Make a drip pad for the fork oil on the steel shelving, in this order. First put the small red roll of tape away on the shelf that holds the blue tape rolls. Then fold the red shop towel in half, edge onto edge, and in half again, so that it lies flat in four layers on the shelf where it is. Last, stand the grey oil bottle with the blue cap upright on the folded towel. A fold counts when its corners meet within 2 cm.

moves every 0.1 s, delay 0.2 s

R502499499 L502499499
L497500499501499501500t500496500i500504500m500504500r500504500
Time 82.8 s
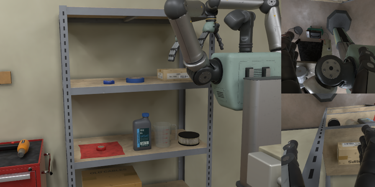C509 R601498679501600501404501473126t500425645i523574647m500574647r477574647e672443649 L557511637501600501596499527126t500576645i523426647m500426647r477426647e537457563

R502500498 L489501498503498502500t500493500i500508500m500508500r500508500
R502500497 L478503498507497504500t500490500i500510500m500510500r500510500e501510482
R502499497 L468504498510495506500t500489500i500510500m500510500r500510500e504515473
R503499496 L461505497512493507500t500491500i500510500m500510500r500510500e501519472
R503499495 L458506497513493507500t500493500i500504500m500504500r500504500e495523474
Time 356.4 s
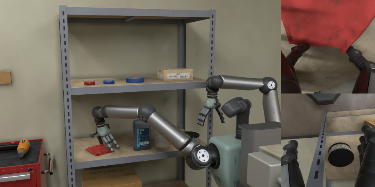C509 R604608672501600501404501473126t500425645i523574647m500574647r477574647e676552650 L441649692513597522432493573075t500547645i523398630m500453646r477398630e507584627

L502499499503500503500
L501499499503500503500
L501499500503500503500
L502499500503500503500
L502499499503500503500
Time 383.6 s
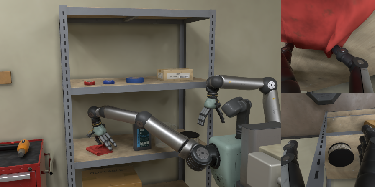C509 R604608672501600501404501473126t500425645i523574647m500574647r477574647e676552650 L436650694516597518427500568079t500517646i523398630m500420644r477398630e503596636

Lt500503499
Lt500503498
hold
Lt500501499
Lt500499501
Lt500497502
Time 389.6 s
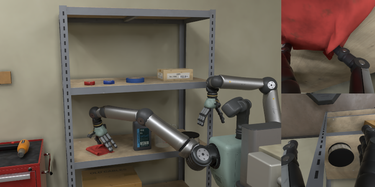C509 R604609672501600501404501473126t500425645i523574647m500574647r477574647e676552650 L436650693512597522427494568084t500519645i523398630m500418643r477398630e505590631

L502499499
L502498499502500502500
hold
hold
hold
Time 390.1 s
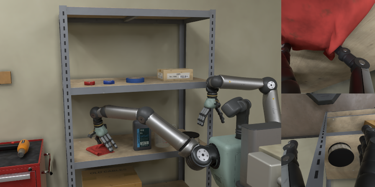C509 R604608672501600501404501473126t500425645i523574647m500574647r477574647e677552650 L436650693510597524427491567087t500521646i523398630m500417642r477398630e506587629

hold
Lt500517500
Lt500525502
Lt500524501
Lt500524499
Lt500522497
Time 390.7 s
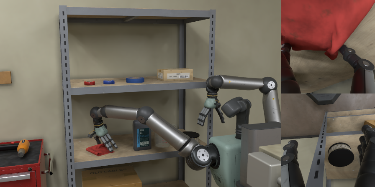C509 R604608672501600501404501473126t500425645i523574647m500574647r477574647e677552650 L436650693510597524427491567106t500540648i523398630m500417642r477398630e506587629

Lt500518497
Lt500514498
hold
hold
hold
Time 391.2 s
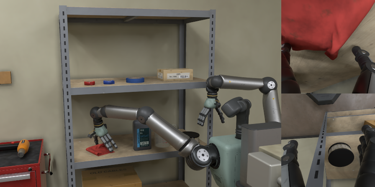C509 R604608672501600501404501473126t500425645i523574647m500574647r477574647e677552650 L436650693510597524427491567126t500564645i523398630m500417642r477398630e506587629

hold
hold
L501491500
L501482499
L501479496500496501500
L501481492500492501500
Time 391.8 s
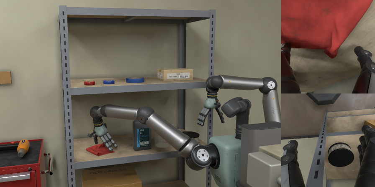C509 R604609672501600501404501473126t500425645i523574647m500574647r477574647e677552650 L436648693510597524427491567126t500566645i523398630m500417643r477398630e506587629

L502488489500488500500
L501495488500486500500
L501499488500486499500
L501499487500485499500
L501499487500485500500
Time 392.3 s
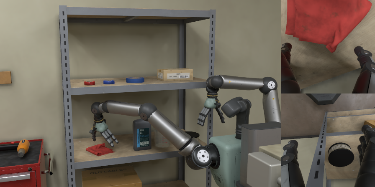C509 R604608672501600501404501473126t500425645i523574647m500574647r477574647e677552650 L436642688505596526413491549126t500566645i523398630m500417643r477398630e509581624

L502499487500485500500
L502499488500485500500
L501499488500486500500
L501499488500485500500
L501499488500485499500
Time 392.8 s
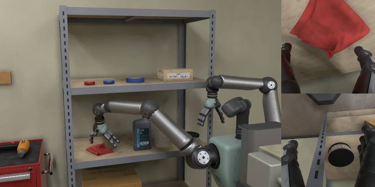C509 R604608672501600501404501473126t500425645i523574647m500574647r477574647e677552650 L435642681497596527403491522126t500566645i523398630m500417643r477398630e511576616

L501498488499485499500
L501498488499486500500
L502499488500485500500
L501499487500485500500
L501499487500485499500
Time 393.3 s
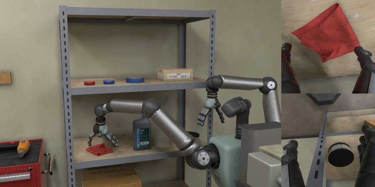C509 R604609672501600501404501473126t500425645i523574647m500574647r477574647e677552650 L435642676491596526400492497126t500566645i523398630m500417643r477398630e513574612

L501499488500485499500e497502492
L501499488500486500500e495504492
L501498488500486500500e495504493
L501498490500489500500e496503495
L501499493499492500500e497502498
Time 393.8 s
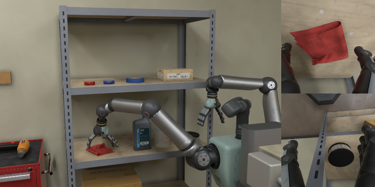C509 R604609672501600501404501473126t500425645i523574647m500574647r477574647e676553650 L435642668485596523406494466126t500566645i523398630m500417643r477398630e512574605

Le497502501
L502499499
L501498499500500500500
hold
Lt500496500m500506503
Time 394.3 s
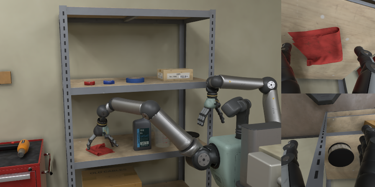C509 R604609672501600501404501473126t500425645i523574647m500574647r477574647e677552650 L435642667484596521409493459126t500566645i523398630m500417643r477398630e511575604

Lt500486503
Lt500476504m500506502
Lt500475504
Lt500480501m500503500
L502499499t500486500m500504501
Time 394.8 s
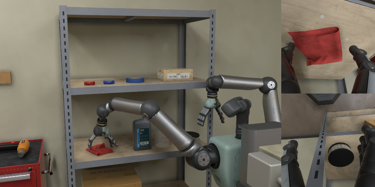C509 R604609672501600501404501473126t500425645i523574647m500574647r477574647e677552650 L434642666484596521409494459110t500551648i523398630m500424645r477398630e511575604

Lt500491499m500505501
Lt500492498m500505501
Lt500494498m500505501
Lt500494497m500505500
Lt500494497m500505500
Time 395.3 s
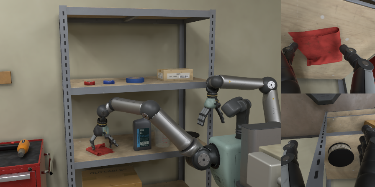C509 R604609672501600501404501473126t500425645i523574647m500574647r477574647e677552650 L435642666484596521409494459083t500532648i523398630m500431647r477398630e511575604

Lt500496498m500505500
Lm500505500
Lm500506500
Lm500511501
Lm500511501
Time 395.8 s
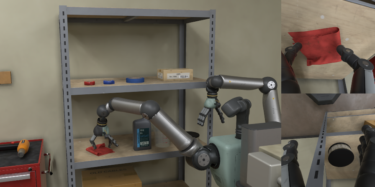C509 R604609672501600501404501473126t500425645i523574647m500574647r477574647e677552650 L435642666484596521409494459071t500527645i523398630m500438647r477398630e511575604

Lm500509500
Lm500507499
Lm500505499
hold
hold
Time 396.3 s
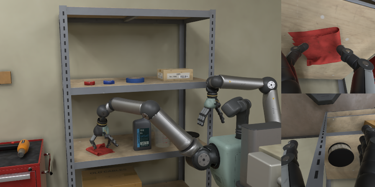C509 R604609672501600501404501473126t500425645i523574647m500574647r477574647e677552650 L435642666484596521409494459056t500527645i523398630m500453646r477398630e511575604

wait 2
L508501502500502502500
L515503505499504504500e498502490
L519504506498504504500e496505489
L519506506498504504500e496505490
L513508504499503503500e496505493
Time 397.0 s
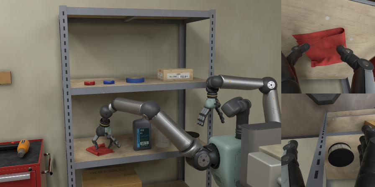C509 R604608672501600501404501473126t500425645i523574647m500574647r477574647e677552650 L439643668480596521408489463055t500527645i523398630m500454646r477398630e510575600

L505509501e495505496
L502510499
L501509499
hold
hold
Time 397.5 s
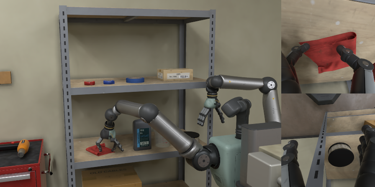C509 R604609672501600501404501473126t500425645i523574647m500574647r477574647e677552650 L442649669478596520407486466055t500527645i523398630m500454646r477398630e509577597

Lm500500501
L501501499m500499502
hold
L501502499500500499500m500498502
L500503499501500497500m500497501
L500504499501500497500m500496500
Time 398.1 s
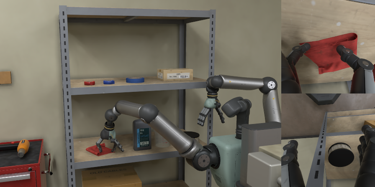C509 R604609671501600501404501473126t500425645i523574647m500574647r477574647e676552650 L443649669480596521407488466054t500527645i523398630m500455648r477398630e508578596

L500504499500500497500m500494498
hold
L501502499500500500500m500493497
L502501499
Lm500494500
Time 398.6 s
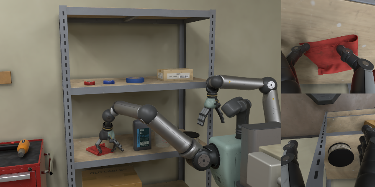C509 R604609672501600501404501473126t500425645i523574647m500574647r477574647e676552650 L442650669484596522406493466055t500527645i523398630m500454646r477398630e507579597

Lm500499502
Lm500505503
Lm500506503
Lm500506503
Lt500511500m500507503
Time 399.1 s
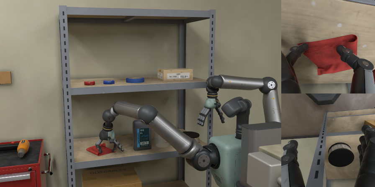C509 R604608672501600501404501473126t500425645i523574647m500574647r477574647e677552650 L443649669484596523406493466056t500526645i523398630m500452647r477398630e507579597

Lt500522500m500508501
Lt500521500m500508500
Lm500506499
Lm500503498
Lm500500498
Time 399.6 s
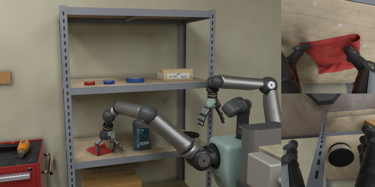C509 R604609672501600501404501473126t500425645i523574647m500574647r477574647e676552650 L443649670485596523406493466072t500546645i523398630m500456648r477398630e507579597

Lm500499498
Lm500498499
Lm500497500
Lm500497502
Lm500501503
Lm500503503
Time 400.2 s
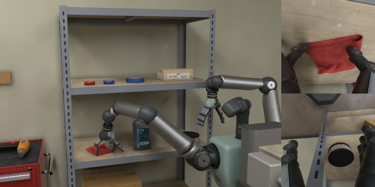C509 R604609672501600501404501473126t500425645i523574647m500574647r477574647e676552650 L442650670484596523406493466077t500548645i523398630m500454645r477398630e507579597

L501501499
Lm500501502
Lm500500501
Lt500509500m500499500
Lm500498498
Lm500496497
